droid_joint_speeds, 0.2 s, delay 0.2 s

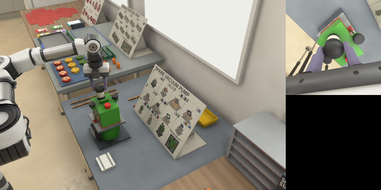R joints -90 100 82 103 78 96 102, 629 301 277, 0 0 -100, 90 -44 0, 45. Torso joints 689. Base. Camera 371 -660 953, 36 71 -60, 88 -47 -3

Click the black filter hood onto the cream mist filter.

[-0.01, 0.00, 0.00, 0.02, 0.01, -0.01, -0.01, 0.61, 0.000, 0.000, 0.000, 0.00]
